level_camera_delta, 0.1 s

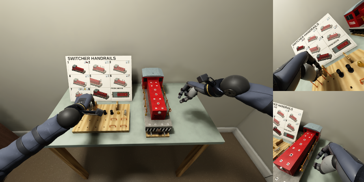R 220 398 405, -42 90 4, -2 -5 100, 4, tips 15 32 125, 16 60 125, 6 43 74, -10 40 66, -21 39 59. L -239 476 430, -1 90 43, 8 43 -90, 0, tips 15 -39 124, 17 -53 125, 6 -44 66, -10 -41 59, -21 -41 54. Base. Camera 1375, 0 65 76, 100 0 0

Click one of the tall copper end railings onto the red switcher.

R500500500t500500499i500500500m500500499r500500500l500500500 L507492496t501495499i501505498m500500500r500500500l501501501 B500500500
